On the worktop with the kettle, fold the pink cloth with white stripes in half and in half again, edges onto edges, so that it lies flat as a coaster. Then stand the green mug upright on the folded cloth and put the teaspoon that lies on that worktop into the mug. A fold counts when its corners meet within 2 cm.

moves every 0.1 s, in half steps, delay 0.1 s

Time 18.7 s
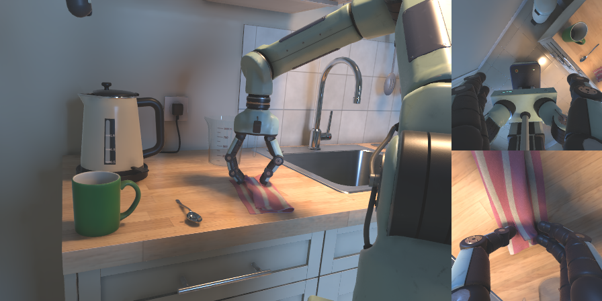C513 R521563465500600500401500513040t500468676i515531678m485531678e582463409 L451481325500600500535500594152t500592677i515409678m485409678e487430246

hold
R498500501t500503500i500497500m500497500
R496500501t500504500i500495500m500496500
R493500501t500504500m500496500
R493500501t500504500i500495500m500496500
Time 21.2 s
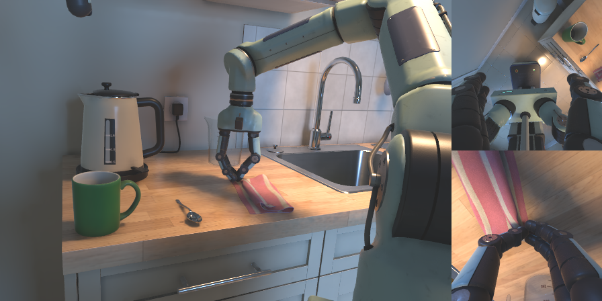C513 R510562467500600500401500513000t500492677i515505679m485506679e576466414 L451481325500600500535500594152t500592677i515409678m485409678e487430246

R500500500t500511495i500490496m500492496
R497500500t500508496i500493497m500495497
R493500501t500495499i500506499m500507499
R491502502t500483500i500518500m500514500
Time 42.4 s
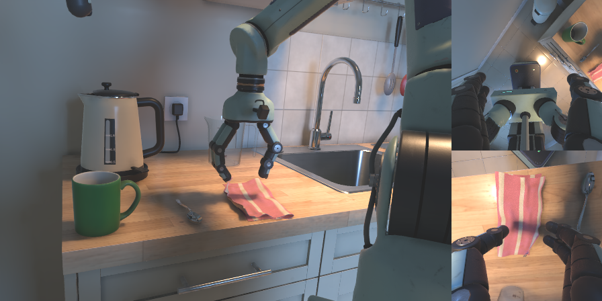C513 R513551437500600500404500474069t500453677i515545678m485545678e571439385 L451481325500600500535500594152t500592677i515409678m485409678e487430246

R505502515500506503500t500501500i500499500m500499500
R508504530501514507500t500504500i500496500m500496500
R510506539499518508500t500508500i500492500m500492500
R510506539498518510500t500510500i500490500m500490500e510512515
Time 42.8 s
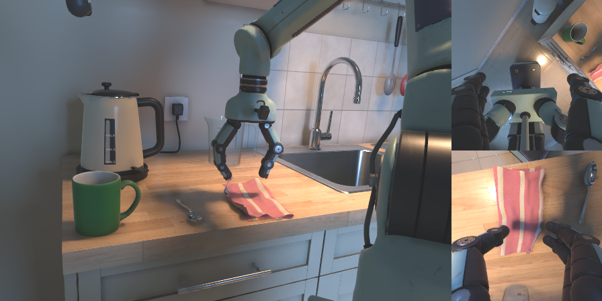C513 R514552441497600500402497480066t500455677i515543678m485543678e572440387 L451481325500600500535500594152t500592677i515409678m485409678e487430246

R510506539498518510500t500511500i500488500m500489500e510512515
R509506538499518508500t500512500i500488500m500488500
R510506539499520508500t500504500i500497500m500497500
R509508538499518508500t500507498i500495499m500494499
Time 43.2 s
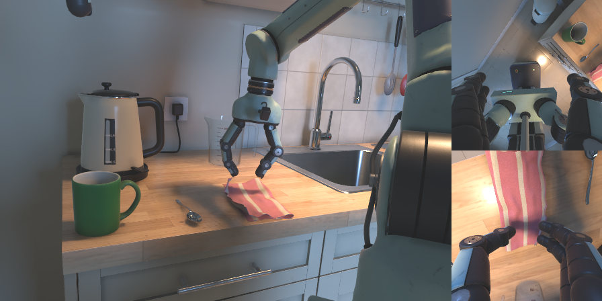C513 R516553449491600499401491493039t500469677i515530678m485530678e575443390 L451481325500600500535500594152t500592677i515409678m485409678e487430246

R506516529501514507500t500501500i500499500m500499500
R506526519501510504500t500504500i500495500m500495500
R504530510m500496500
R500532503t500507498i500495499m500494499
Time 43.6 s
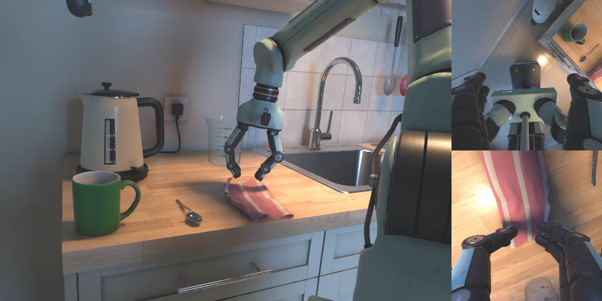C513 R517557455486599500401486503033t500472676i515527678m485527678e578447394 L451481325500600500535500594152t500592677i515409678m485409678e487430245

R499528498t500516494i500488496m500487496
R499522498t500501500i500499500m500499500
R500512500t500504500i500496500m500497500
Rt500491503i500505502m500506502
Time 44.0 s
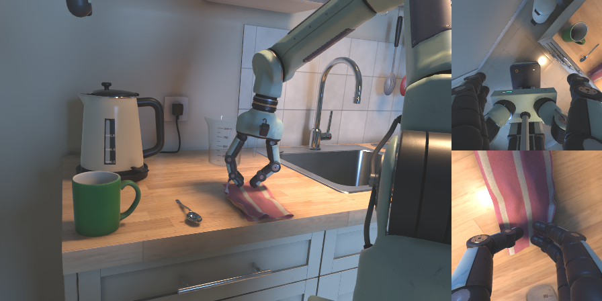C513 R517563455486599500401486503017t500481674i515520676m485520676e579450398 L451481325500600500535500594152t500592677i515409678m485409678e487430246

Rt500494502
Rm500504501
hold
hold
R497502500t500496500i500503500m500503500
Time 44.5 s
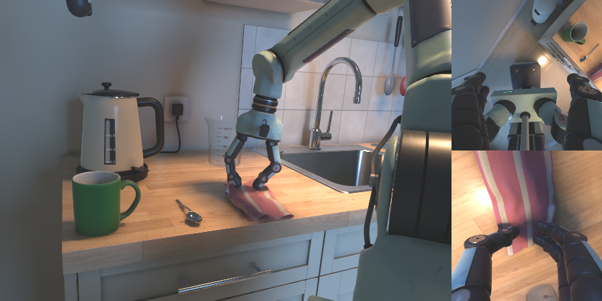C513 R517563455486599501401486503027t500475676i515524678m485524678e579450398 L451481325500600500535500594152t500592677i515409678m485409678e487430246

R494502500500500497500t500492500i500507500m500506500
R492502499500500494500t500487500i500510500m500509500
R492502499500500494500t500483500i500511500m500511500
R494502500499500496500t500481500i500511500m500512500
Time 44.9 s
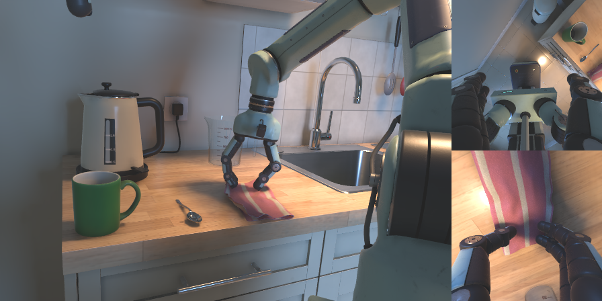C513 R516563455489599501401489502042t500467676i515531678m485531678e578450399 L451481325500600500535500594152t500592677i515409678m485409678e487430246

R496502501499500496500t500484500
R493502501t500489500i500505500
R493502501500500497500t500494501
R493502501t500502501i500497500m500496500
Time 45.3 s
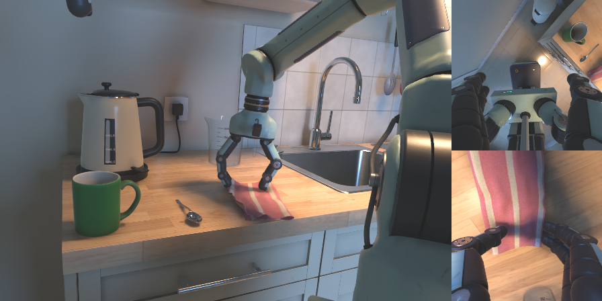C513 R514563455492600500400492502068t500450676i515540678m485541678e577451400 L451481325500600500535500594152t500592677i515409678m485409678e487430246

R493502501500500497500t500513500i500491499m500491499
R494502500t500523497i500485497m500485497
R492502499499500498500t500525495i500483496m500483496
R494504500500500494500t500516497i500488498m500488498
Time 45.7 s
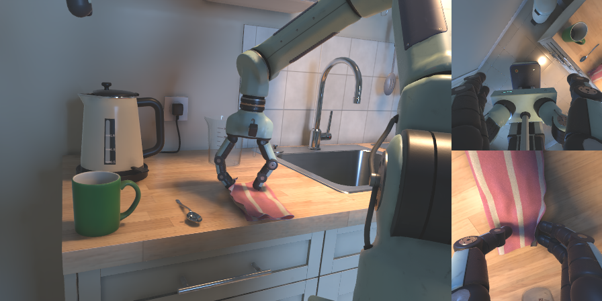C513 R513563455494600500400494503043t500465675i515530676m485530676e575452401 L451481325500600500535500594152t500592677i515409678m485409678e487430246

R496504501501500492500t500494503i500509503m500509503
R497504500501500492500t500485504i500516503m500516503e494510511
R500502500500500494500t500484503i500517502m500517502
Rt500488502i500509501
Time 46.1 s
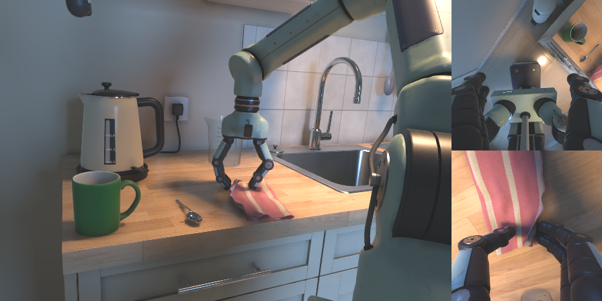C513 R512564455499600500400499502047t500465676i515535677m485535678e574453403 L451481325500600500535500594152t500592677i515409678m485409678e487430246

R500500500499500498500t500491501
R502486499t500493501
R502470496500502500500
R505456490501514502500t500501500
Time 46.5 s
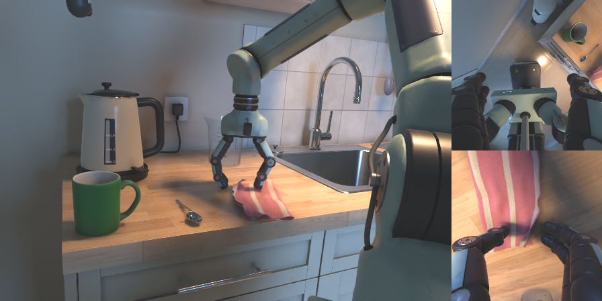C513 R513562455500600500400500503064t500454677i515541678m485541678e573454404 L451481325500600500535500594152t500592677i515409678m485409678e488430246

R507456481500526500500t500503500
R510460478500530500500
R509468479500528500500
R505480488
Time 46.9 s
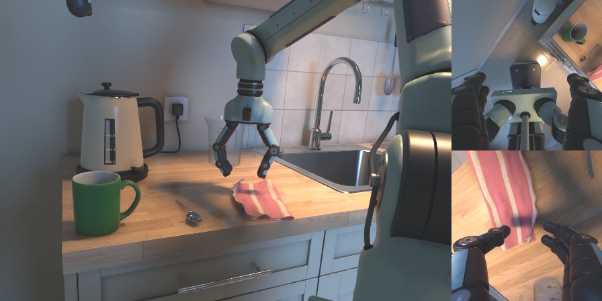C513 R514553451500600501402500520062t500456677i515541678m485541678e573447396 L451481325500600500535500594152t500592677i515409678m485409678e487430246

R502492496499506498500
R500500500
hold
hold
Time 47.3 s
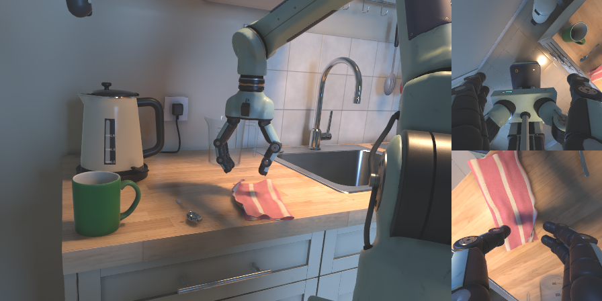C513 R515552450501600500403500525062t500457677i515541678m485541678e572445394 L451481325500600500535500594152t500592677i515409678m485409678e487430246

R515504511501490507500t500504500i500496500m500497501
R530508522502480514500t500508500i500493500m500494501
R539512527502474517500t500511500i500490500m500490501
R536514527502474517500t500511500i500489500m500489500
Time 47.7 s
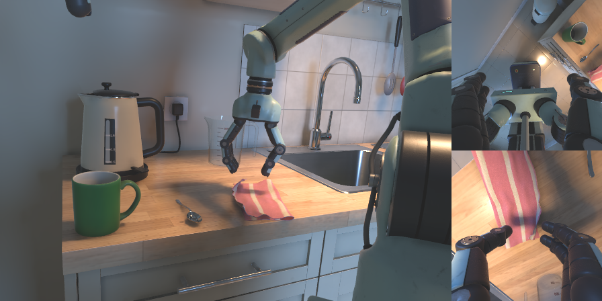C513 R518553453494600501401494516053t500462677i515536678m485538678e575445393 L451481325500600500535500594152t500592677i515409678m485409678e487430246

R528522521502480514500t500511500i500488500m500488500
R520528514502488509500t500511500i500488500m500488500
R511532506501494504500t500512500i500488500m500488500
R503532503t500507499i500494499m500494499
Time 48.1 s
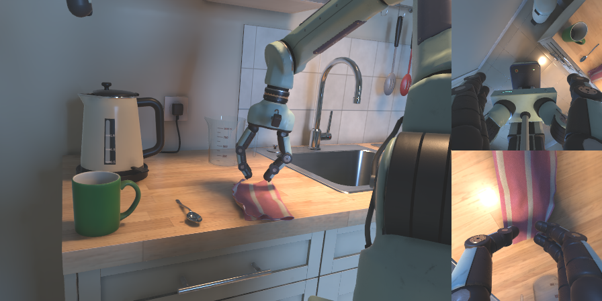C513 R524558457486599500401486503026t500475677i515523678m485524679e581447394 L451481325500600500535500594152t500592677i515409678m485409678e487430246

R499530498t500502499i500499499m500498499
R499524498t500505498i500496499m500496499
R500514500t500502500i500499500m500499500
Rt500502500
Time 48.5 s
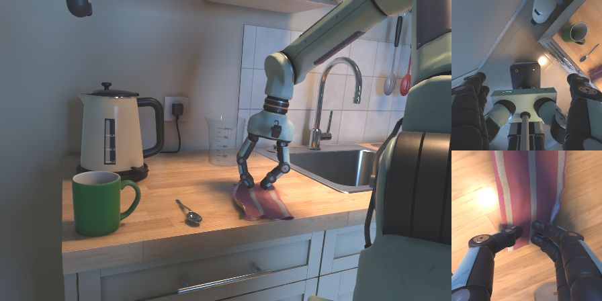C513 R524563457485599500401485503013t500483675i515517677m485518678e583450397 L451481325500600500535500594152t500592677i515409678m485409678e487430246

Rt500506498i500495498m500494498
Rt500511496i500491497m500490497
Rt500508497i500493497m500492497
Rt500504499i500496499m500496499
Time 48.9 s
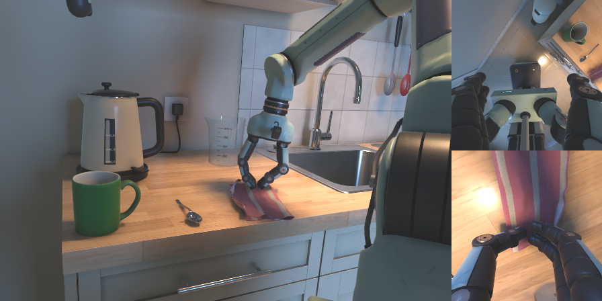C513 R524564457485599501401485503000t500491673i515511676m485511676e583451398 L451481325500600500535500594152t500592677i515409678m485409678e487430246

R497498500t500498501i500501501m500501501
R492498499t500487503i500511502m500512502
R489498499t500475504i500522503m500522503
R487498500500500497500t500473503i500524502m500524502
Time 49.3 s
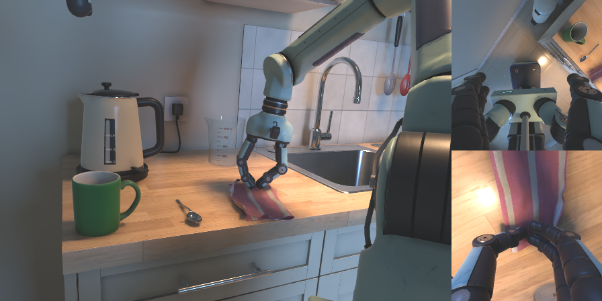C513 R523564457485599501401485503006t500487674i515515676m485515677e583451398 L451481325500600500535500594152t500592677i515409678m485409678e488430246

R487500500500500494500t500475502i500517501
R487504500499500493500t500481501m500508500
R490504501t500485501e482502507
R492504499500500497500t500489502e488500505
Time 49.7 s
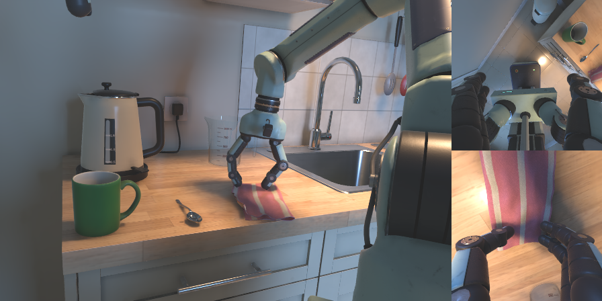C513 R520563457489599500401489502050t500463675i515535678m485535678e581451399 L451481325500600500535500594152t500592677i515409678m485409678e487430246

Rt500494501m500499500e495502504
R500506500t500506500i500496499m500495499
Rt500514498i500491498m500491498
Rt500521496i500486497m500486497
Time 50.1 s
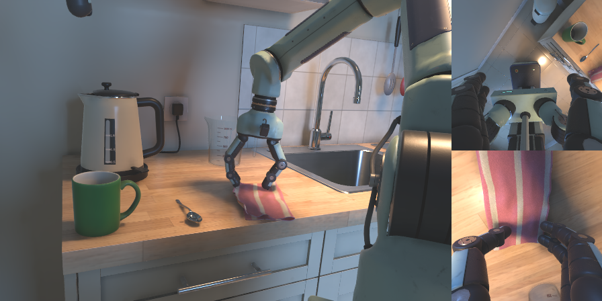C513 R519563457491600501400491503051t500460676i515534677m485533678e579451400 L451481325500600500535500594152t500592677i515409678m485409678e487430246

Rt500516497
Rt500493503i500507502m500508502
Ri500512503
Rt500491503i500507502m500508502
